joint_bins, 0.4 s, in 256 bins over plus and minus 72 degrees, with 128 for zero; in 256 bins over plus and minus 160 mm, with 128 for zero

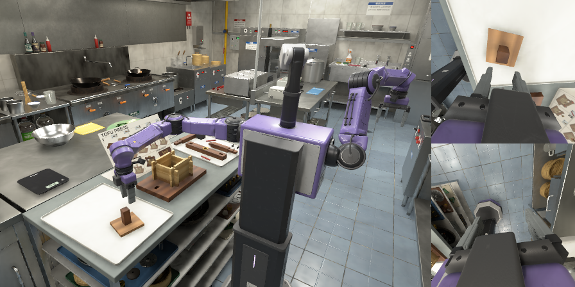R joints 153 -7 -29 76 49 -100 5, 528 -363 378, 0 0 -100, 0 -100 0, 94. L joints 92 103 -91 85 125 -108 12, -358 505 134, 0 0 -100, 25 97 0, 46. Torso joints 757. Base. Camera -963 -268 805, 78 46 -42, 52 -86 2

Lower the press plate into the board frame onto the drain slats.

128 128 128 128 128 128 128 255 130 134 130 121 126 133 126 125 128 128 128 128
